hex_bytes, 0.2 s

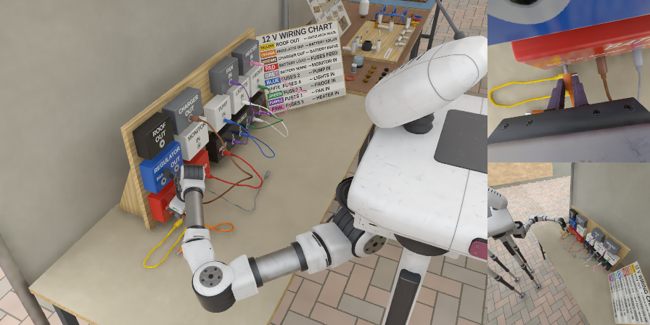R -248 985 1031, -30 91 30, 46 -14 88, 16. Base. Camera 1051, -3 61 79, 100 4 0

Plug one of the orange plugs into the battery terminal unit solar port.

80F801808800800800FFF800800800
